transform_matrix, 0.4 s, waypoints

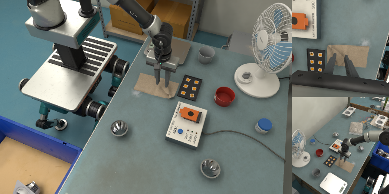R 79 588 56, 0 5 -100, -6 -100 -5, 33. Camera 702 757 890, -52 -21 -83, -37 93 -1
matrix: 0.998 -0.056 -0.001 0.079 -0.056 -0.997 0.048 0.588 -0.003 -0.048 -0.999 0.056; gripper: 0.033

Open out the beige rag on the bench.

matrix: 0.971 -0.238 0.027 0.057 -0.237 -0.943 0.235 0.583 -0.031 -0.235 -0.972 0.052
